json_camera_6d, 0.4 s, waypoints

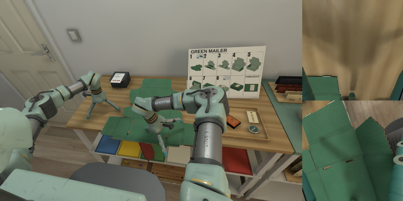R 76 182 788, 47 66 58, -79 61 -6, 142, tips 0 -109 127, 92 53 133, -105 61 117. L -309 56 999, 3 72 70, -34 -65 68, 142, tips 0 108 128, 94 -54 130, -95 -57 129. Base. Camera 1506, -11 -72 -69
{"right": {"position": [0.076, 0.182, 0.788], "rotation": [0.395, 0.428, -0.813, -0.788, 0.613, -0.060], "gripper": 0.142, "thumb": [0.000, -0.109, 0.127], "index": [0.092, 0.053, 0.133], "middle": [-0.105, 0.061, 0.117]}, "left": {"position": [-0.309, 0.056, 0.999], "rotation": [-0.941, 0.256, -0.221, -0.337, -0.649, 0.682], "gripper": 0.142, "thumb": [0.000, 0.108, 0.128], "index": [0.094, -0.054, 0.130], "middle": [-0.095, -0.057, 0.129]}, "base": [0.000, 0.000, 0.000]}

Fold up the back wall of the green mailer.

{"right": {"position": [0.079, 0.187, 0.790], "rotation": [0.388, 0.392, -0.834, -0.772, 0.633, -0.062], "gripper": 0.142, "thumb": [0.000, -0.109, 0.128], "index": [0.096, 0.056, 0.128], "middle": [-0.104, 0.062, 0.114]}, "left": {"position": [-0.278, 0.039, 1.023], "rotation": [-0.925, 0.327, -0.195, -0.364, -0.610, 0.703], "gripper": 0.142, "thumb": [0.000, 0.109, 0.127], "index": [0.095, -0.056, 0.128], "middle": [-0.095, -0.056, 0.128]}, "base": [0.000, 0.000, 0.000]}
